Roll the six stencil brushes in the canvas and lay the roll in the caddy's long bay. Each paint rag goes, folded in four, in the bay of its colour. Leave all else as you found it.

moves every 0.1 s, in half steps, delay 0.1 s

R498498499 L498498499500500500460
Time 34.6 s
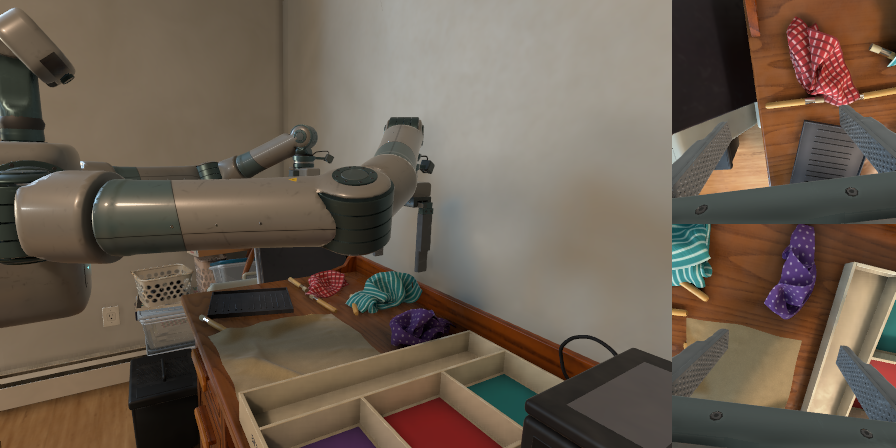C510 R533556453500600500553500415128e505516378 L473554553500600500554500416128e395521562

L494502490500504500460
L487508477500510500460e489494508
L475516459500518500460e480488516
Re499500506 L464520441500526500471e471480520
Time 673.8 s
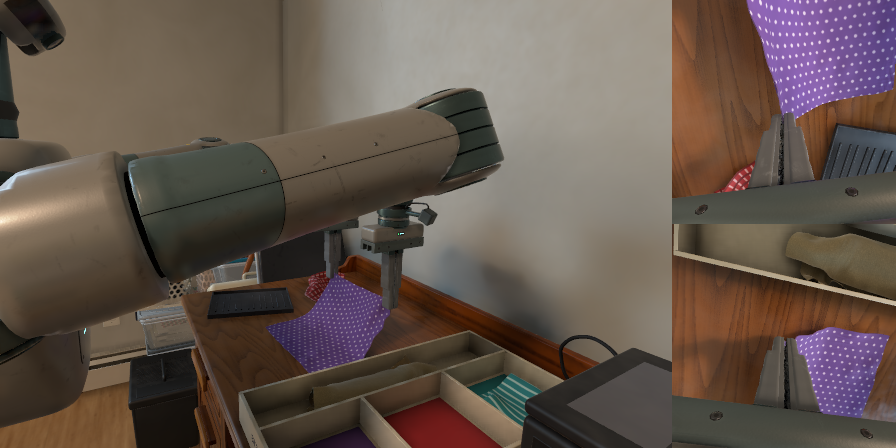C510 R529578444500600500415500447002e529495359 L497579494500600500415500447002e414503510

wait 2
R490498492 L491498491501500498500
R481498485501500498500 L481498485502500496500
R470498476502500496500 L470498476503500495500
R460498469503502495500 L460496469503502495500
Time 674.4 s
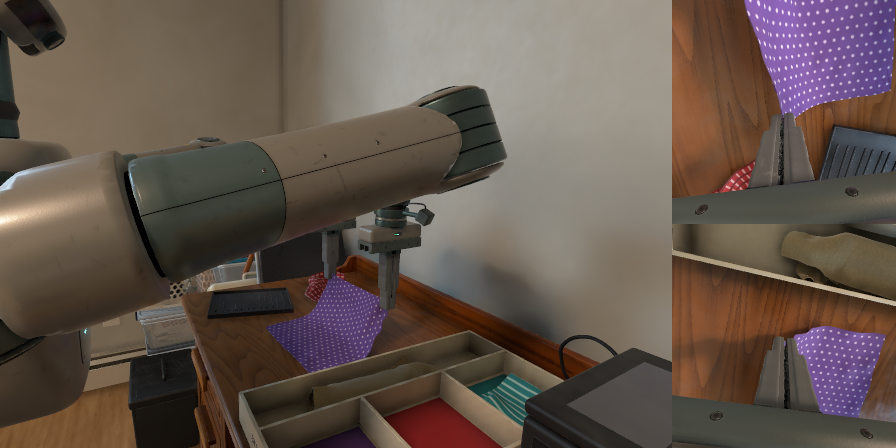C510 R526578442501600500415501447002e530493358 L495579492501600501416502447002e411503511

R453500465504502493500e504476477 L454496463502502492500
R446502461504502493500e503476479 L448498462502502492500
R443504462508500490500e501472478 L445500463503500490500
R443506462508500489500 L445504463505500487500
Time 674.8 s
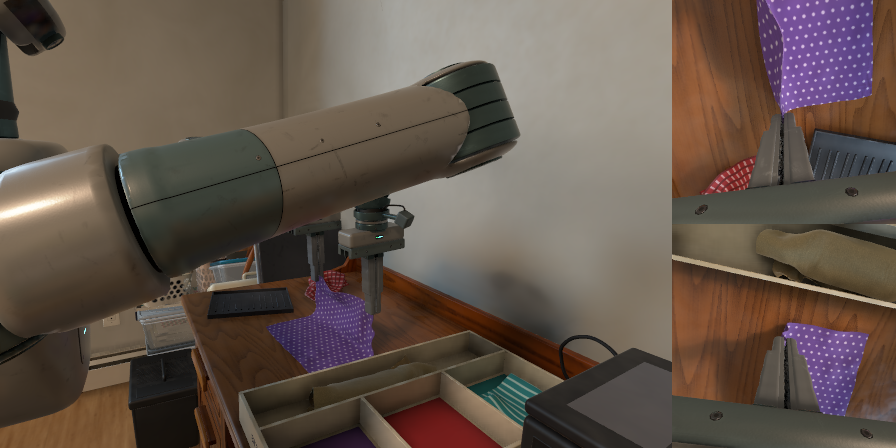C510 R517578436507600504415508448002e530488353 L486579486507600503415508447002e402502514

R445508463509500487500 L446508466507500483500
R446510461509500484500 L446512466505502482500
R449518463509500484500 L448516467505502482500
R452524467511500483500 L449522468506502481500
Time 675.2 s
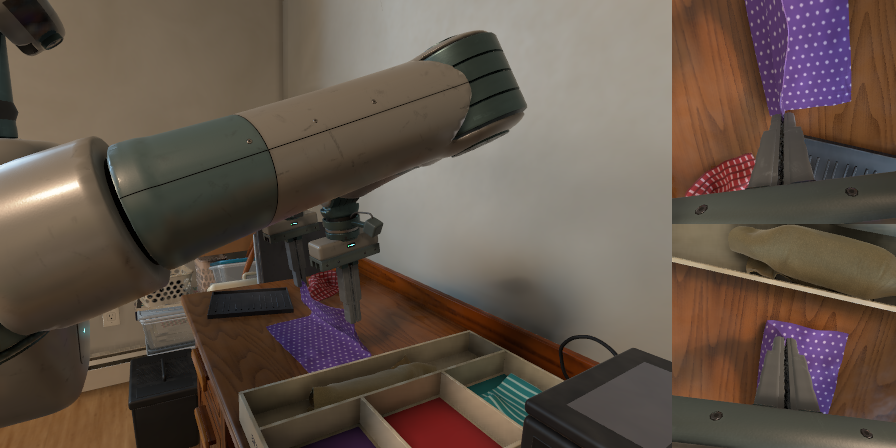C510 R507581429517598510417519448002e529483351 L476581480518598507417519448002e390505517

R455532471511500483500 L453530470508500482500e457520508
R456536471511500483500 L456536471508500482500
R461542476510500482500 L460544473508502482500
R466546479509500484500 L463548475507502483500
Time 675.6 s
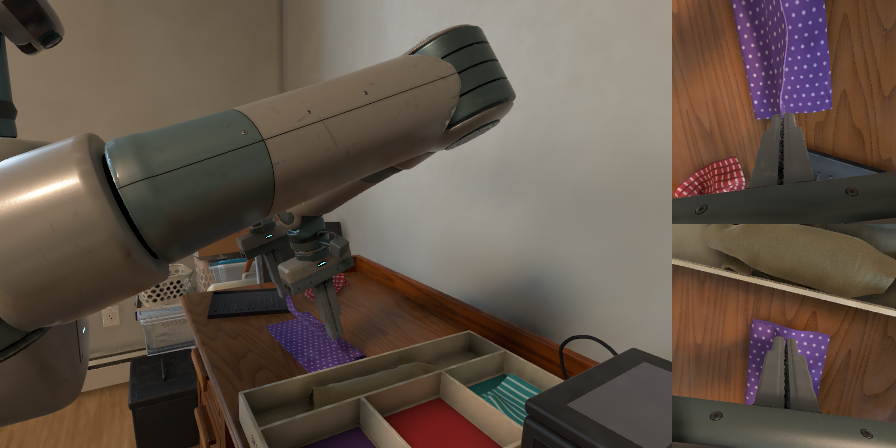C510 R500586425526595516419530450002e528482353 L469586475529595512419530450002e384507519

R471546482507500488500 L470548479505502487500
R477544483508500490500 L477542483506500489500
R484536487e495528525 L484534487504500493500
R489528492505500496500e496522520 L490526490503500495500
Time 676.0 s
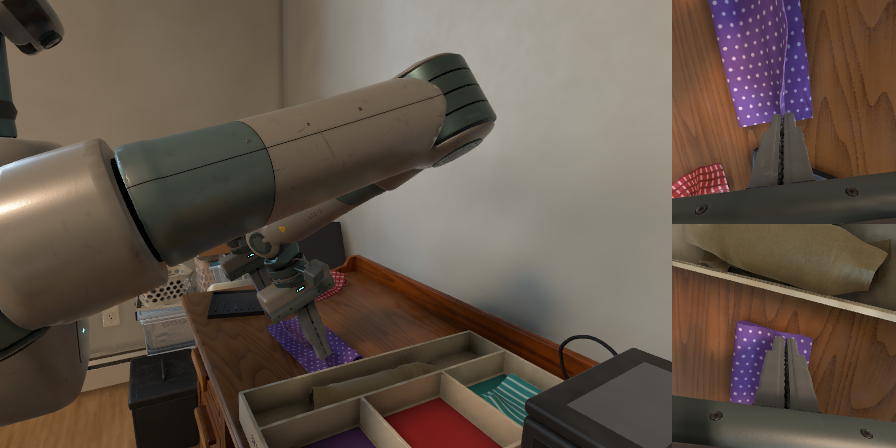C510 R495596422533592521422539452002e526488361 L463596472537592515422539452002e379516520

R494516494 L494514494
hold
hold
hold
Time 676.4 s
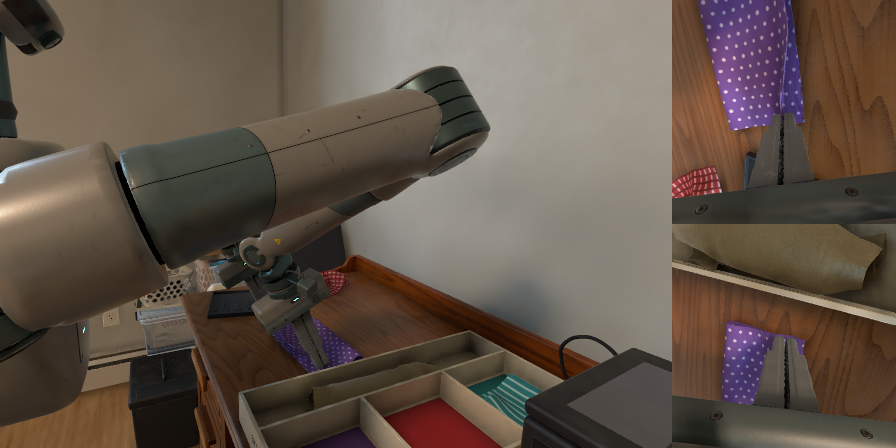C510 R494598421534591521422540452002e526490362 L462598471538591515422540452002e378518520

hold
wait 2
R496506495 L497506496
R493512492 L493512496
R493512492 L493512496
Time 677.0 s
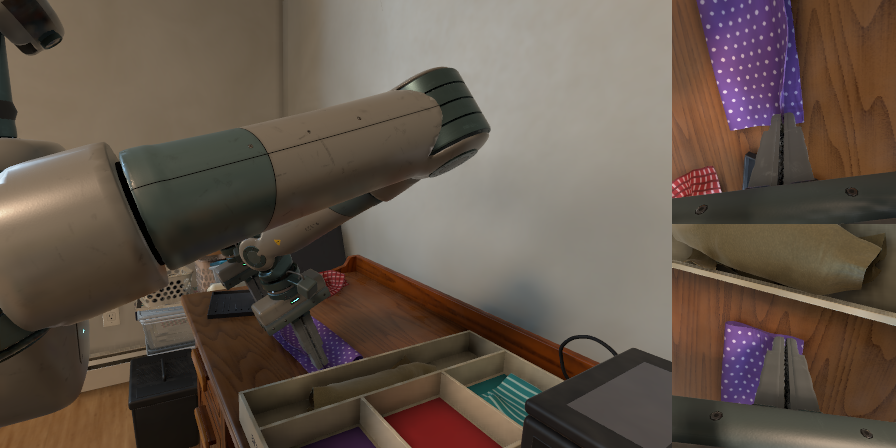C510 R493599421534591521422540452002e526491363 L462599471538591515422540452002e378519520

hold
L499500497
R499500497
hold
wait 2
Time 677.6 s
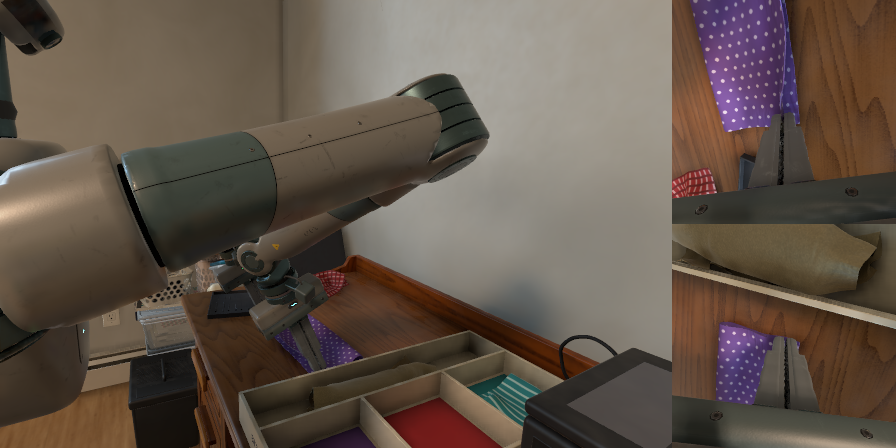C510 R493600421534591521422540452002e526491363 L462600471538591515422540452002e378519520

hold
R501500498
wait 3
R498500499500500500515 L499498497502498501515
R498500499500500500514 L499498497502498501514
hold
hold
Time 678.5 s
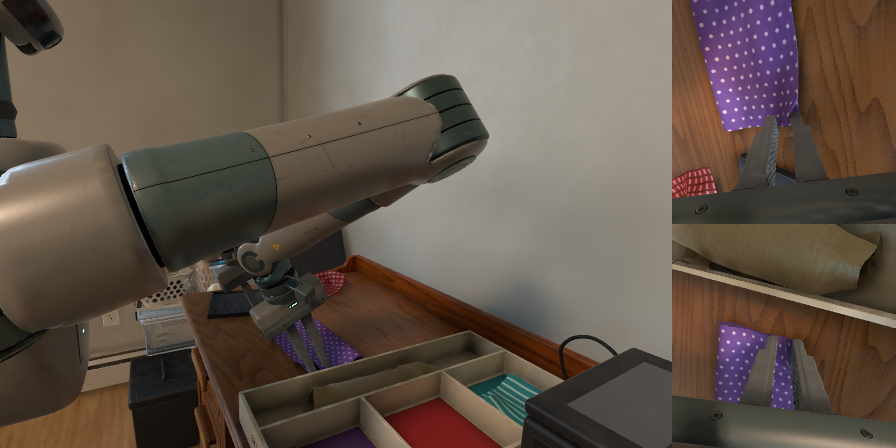C510 R493600421534592521422540452017e526492363 L462600471537591516422540452016e379519520

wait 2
R497492494 L496492495
R492486489 L490486492
R489476487498498504500 L487478491498500504500
R488472489494498506500 L485474490496500507500
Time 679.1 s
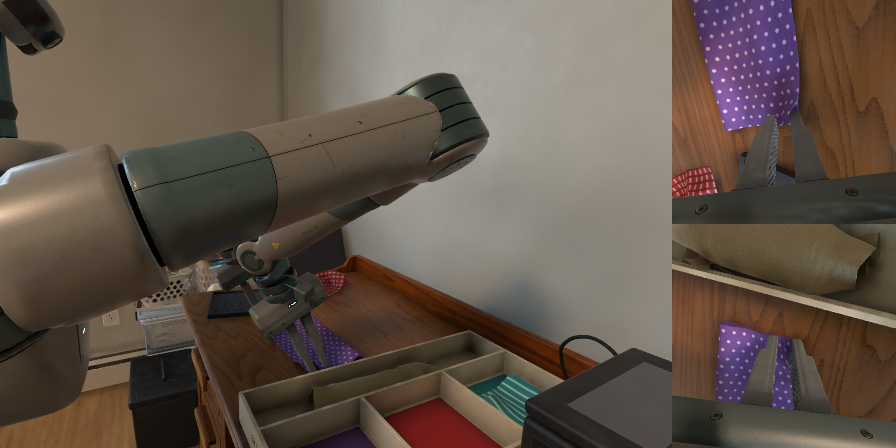C510 R492599420534592521422540452016e526490363 L461598471537591516422540451016e378518520

R491468491492500510500 L489472492493500512500
R495468493490500515500 L492470493493500517500
R496466495490500518500 L496466495493500521500e523458496
R496466495489500519500e506476469 L496464495494498519500e523458495
